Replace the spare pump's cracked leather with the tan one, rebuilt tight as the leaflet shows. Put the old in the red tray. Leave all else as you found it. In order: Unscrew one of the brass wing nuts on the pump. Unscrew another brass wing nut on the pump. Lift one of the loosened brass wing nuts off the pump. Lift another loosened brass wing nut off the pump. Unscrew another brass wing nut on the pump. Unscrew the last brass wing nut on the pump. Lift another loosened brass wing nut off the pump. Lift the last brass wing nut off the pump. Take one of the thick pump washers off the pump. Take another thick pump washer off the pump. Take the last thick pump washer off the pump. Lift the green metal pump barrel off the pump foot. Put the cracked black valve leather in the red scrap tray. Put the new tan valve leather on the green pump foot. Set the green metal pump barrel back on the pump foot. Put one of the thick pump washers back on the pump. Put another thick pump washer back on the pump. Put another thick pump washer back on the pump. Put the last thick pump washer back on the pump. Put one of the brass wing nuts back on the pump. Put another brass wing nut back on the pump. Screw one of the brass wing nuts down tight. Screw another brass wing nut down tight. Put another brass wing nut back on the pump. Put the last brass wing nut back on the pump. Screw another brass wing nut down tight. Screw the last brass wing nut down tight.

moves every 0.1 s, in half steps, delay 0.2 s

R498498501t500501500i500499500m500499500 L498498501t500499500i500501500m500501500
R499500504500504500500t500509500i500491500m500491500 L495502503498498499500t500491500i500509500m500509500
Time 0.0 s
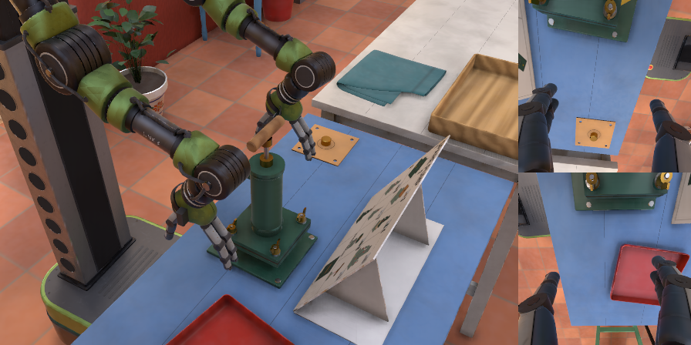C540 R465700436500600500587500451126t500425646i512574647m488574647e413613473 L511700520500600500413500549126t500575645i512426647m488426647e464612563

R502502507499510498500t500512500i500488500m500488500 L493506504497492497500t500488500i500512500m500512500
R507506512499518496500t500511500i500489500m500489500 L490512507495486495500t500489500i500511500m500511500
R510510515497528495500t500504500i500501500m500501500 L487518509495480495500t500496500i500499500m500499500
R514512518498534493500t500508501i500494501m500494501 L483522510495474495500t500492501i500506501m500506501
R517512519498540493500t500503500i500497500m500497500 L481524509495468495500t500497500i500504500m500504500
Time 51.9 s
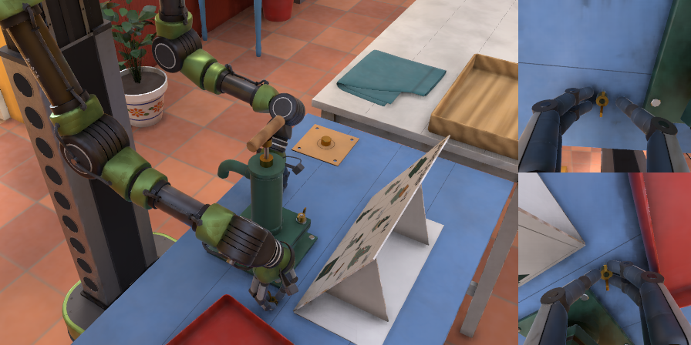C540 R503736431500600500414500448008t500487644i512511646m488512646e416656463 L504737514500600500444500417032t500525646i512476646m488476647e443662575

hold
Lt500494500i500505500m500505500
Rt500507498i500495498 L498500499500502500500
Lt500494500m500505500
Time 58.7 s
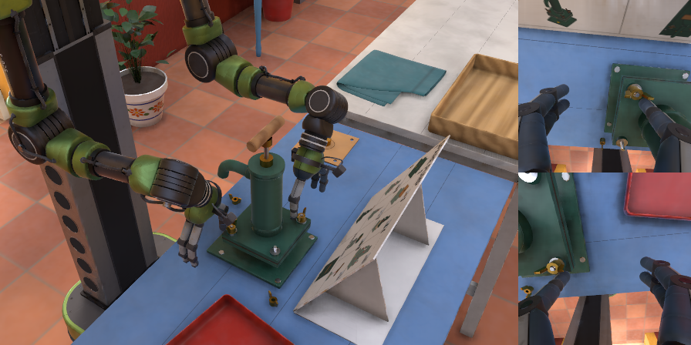C540 R467715452500600500445500417100t500441645i512558647m488558647e384662482 L524715485500600500445500417099t500559646i512442647m488442646e468658555

R541498493500502500500 L541500493
R547500509 L547500509
R539500530t500498500 L539500530
R524500546 L524500546
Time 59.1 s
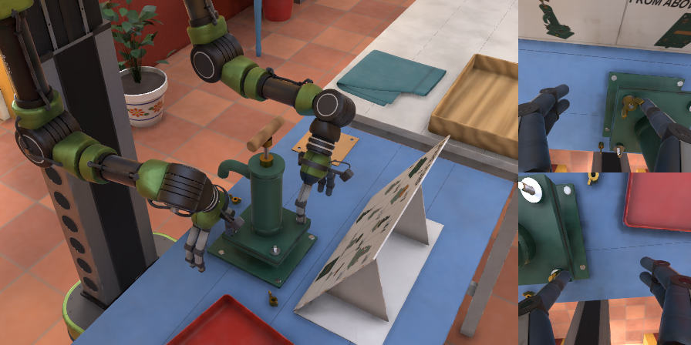C540 R472715450500600500445500417098t500443646i512558647m488558646e389662479 L529715482500600500444500417101t500561645i512442647m488442646e473656552

R499498554t500496500 L499500554
R478498550 L477498552t500497500
R459498536t500496499 L461498537t500496500
R449498517 L449498519t500496501
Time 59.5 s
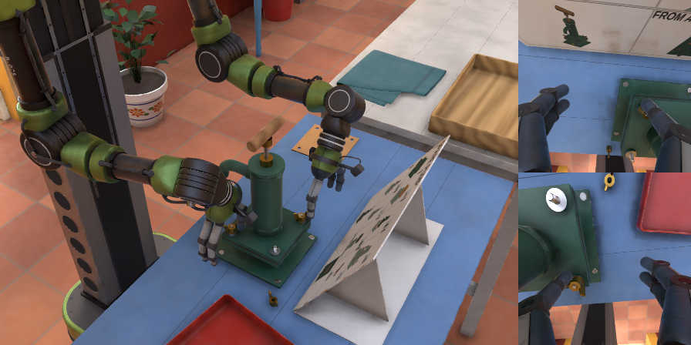C540 R477716457500600500444500417099t500442646i512558647m488558646e387662480 L533716489500600500445499417102t500562645i512442647m488442646e471657555

R448498494 L446500493t500497501
R453500474 L454498472
R473500457 L471498456t500501500
R491500450t500503501 L490498447500502500500t500503499
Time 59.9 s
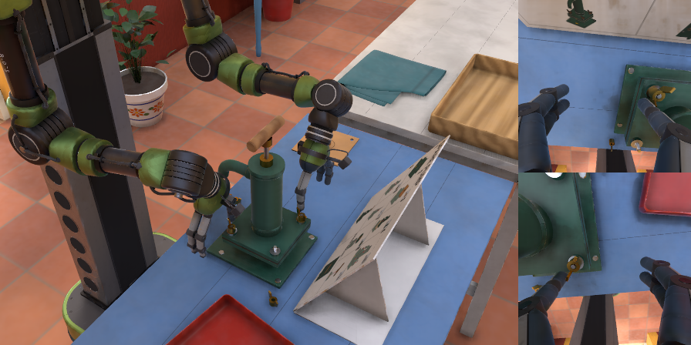C540 R469715459500600500444500417104t500437645i512558647m488558646e381662483 L525715492500600500445500416096t500556646i512442647m488442646e465659559

R514498450t500504501 L514498450t500505499
R532498459t500506501 L532498459t500506499
R548498476t500506502 L545498480t500506499
R552500498 L552498498t500505499
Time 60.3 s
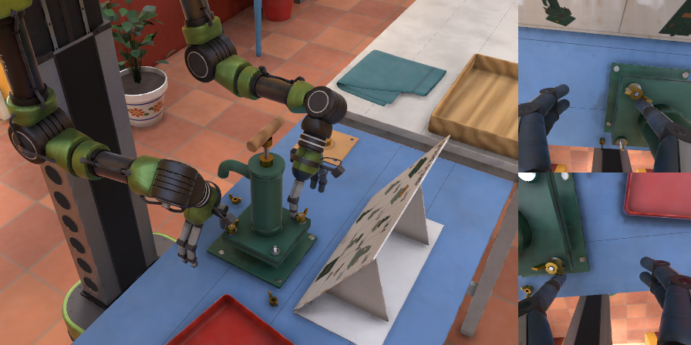C540 R467715452500600501445500416103t500437645i512558647m488558646e385662481 L524715484500600500444500417097t500556646i512442647m488442646e469657554

R546498521 L545498523
R534496541t500499500 L534498541
R512496553t500497499 L510498553t500497501
R491496556 L491498556t500496501
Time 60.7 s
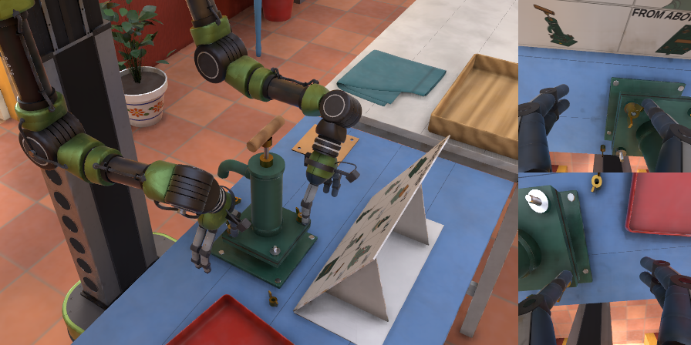C540 R476715451499600500445500417096t500444647i512558647m488558646e390662478 L532715483500600500444500417105t500564644i512442647m488442646e474656552

R469498545t500495498 L469498545t500494501
R454500529t500495498 L456498531t500494501
R448500508t500496499 L446498508t500495501
R450498486 L446500487t500497501
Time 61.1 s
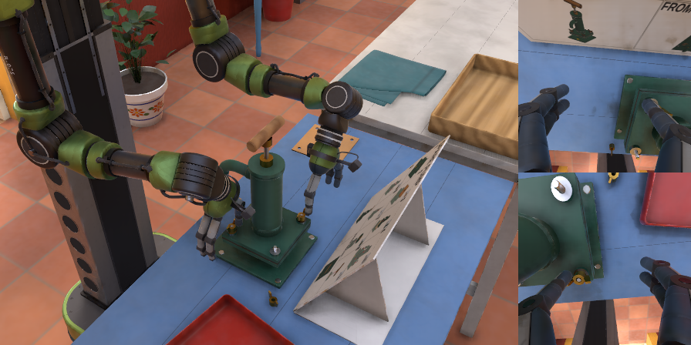C540 R474715459500600500444500417099t500442646i512558647m488558646e385662481 L531715492500600499445500416101t500561645i512442647m488442646e469658557

R462498466 L460498466
R476500452 L478498452t500502500
R500500448t500503501 L502498449
R519500454t500505501 L520498452t500506499
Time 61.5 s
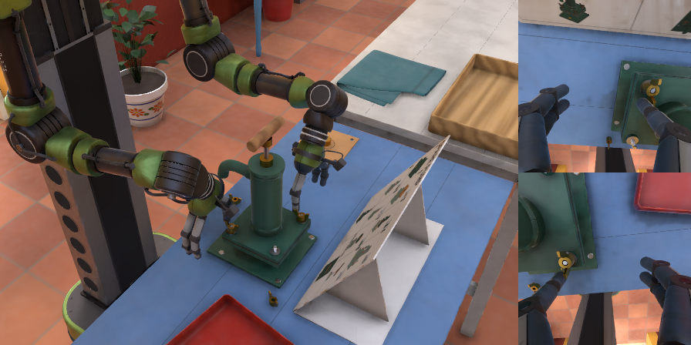C540 R467715457500600500444500417104t500437644i512558647m488558646e381662483 L523715490500600500445500417095t500554646i512442647m488442646e466659558

R538498467t500506501 L538498467t500506499
R553498482t500506501 L550498485t500506499
R554498507 L552498508
R544498529 L543498531
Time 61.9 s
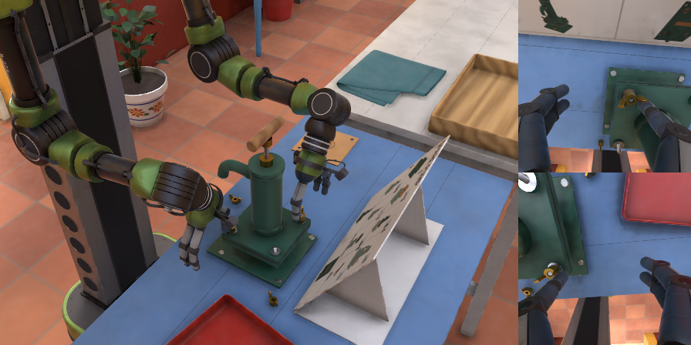C540 R470715450500600501445500416100t500441645i512558647m488558646e388662479 L526715482500600500444500417100t500559646i512442647m488442646e472656552

R524498546 L524498548
R503496555t500497500 L503498555t500497500
R481496553t500496500 L480498550t500495501
R463498542t500495500 L464498540
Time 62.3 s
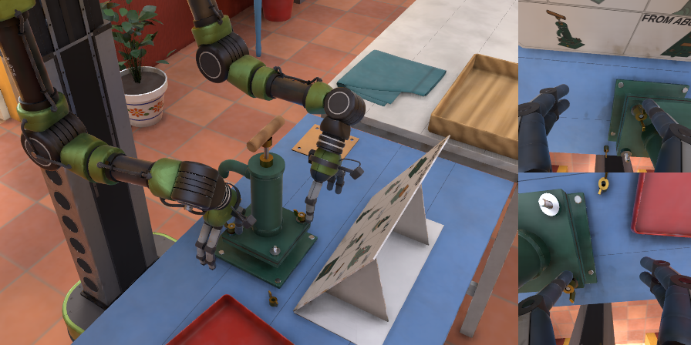C540 R477715454499600500444500417096t500445646i512558647m488558646e389662479 L534715486500600500444500417105t500564645i512442647m488442646e473657554

R451500519t500495499 L450498521t500494501
R446500499 L446500501
R452500478 L450500478
R465498461 L463500461
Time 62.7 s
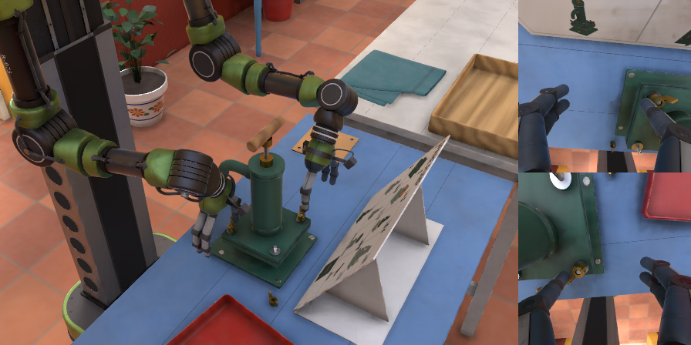C540 R471715460500600500444500417102t500439645i512558647m488558646e382662482 L528715493500600500445500416098t500557646i512442647m488442646e466659558

R487500451t500502500 L488498449t500502500
R508498448t500504501 L508498448t500504499
R530500459t500505501 L530498459t500505499
R546498471t500506501 L543498473t500506499
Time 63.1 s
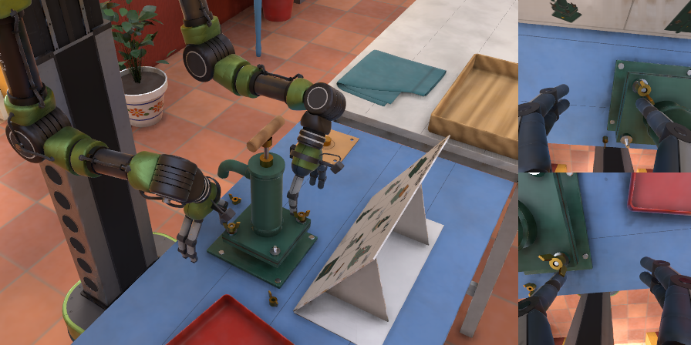C540 R466715454500600500444500417105t500436644i512558647m488558646e383662482 L523715486500600500444500417095t500555646i512442647m488442646e467658556

R552500494t500504501 L551498496
R549498516 L549498516t500503500
R535496537 L535496539
R516496552t500498500 L517496551t500498500
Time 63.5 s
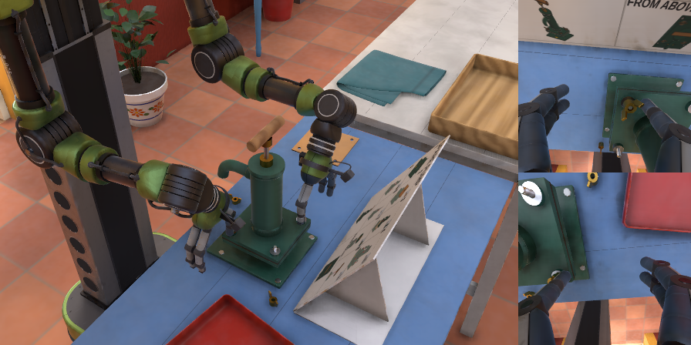C540 R473715449500600500445500417097t500443646i512558647m488558646e390662478 L530715482500600500444500417103t500562645i512442647m488442646e473656551

R495496555t500497499 L493496554t500496501
R474498549t500495499 L474498549t500495501
R458498532t500495499 L458498532t500494501
R448500514t500495499 L448500514t500495501
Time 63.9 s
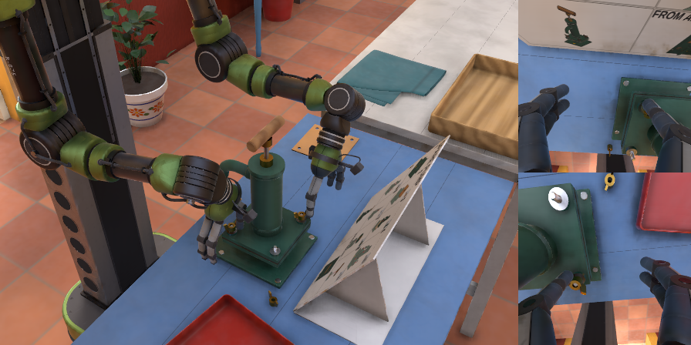C540 R476715457500600500444500417096t500444646i512558647m488558646e387662480 L533715489500600499445500417104t500563645i512442647m488442646e471657556

R449500490 L446500491t500497500
R456500471 L454500470
R473500455 L473498455t500501500
R494498448t500503501 L494498448t500503500
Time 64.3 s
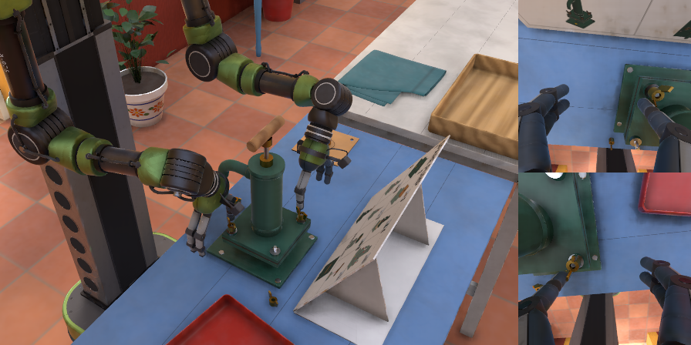C540 R468715459500600500444500417104t500437645i512558647m488558646e381662483 L525715492500600500445500417096t500556646i512442647m488442646e465659558

R519498454t500504501 L520498452t500505500
R537498465t500506501 L535498464t500506499
R545498480t500506501 L542498483t500506499
R538500498t500503501 L535498500t500502499
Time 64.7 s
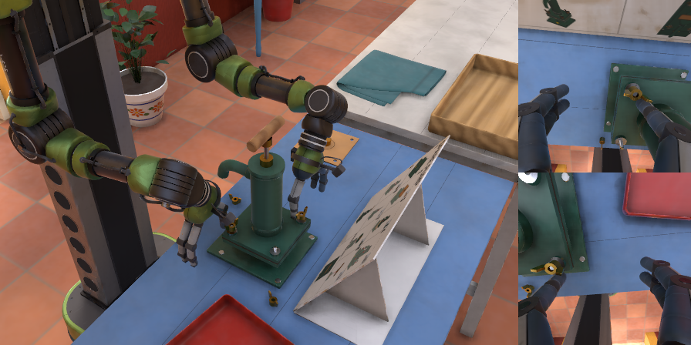C540 R467714451500600501445500416103t500438645i512558647m488558646e386662481 L524715484500600500444500417097t500557646i512442647m488442646e470657553

R519490505t500500501 L519488505
R505476504t500499500 L503476503t500499500
R499466510501500498500 L491466495
R502464521 L480464488
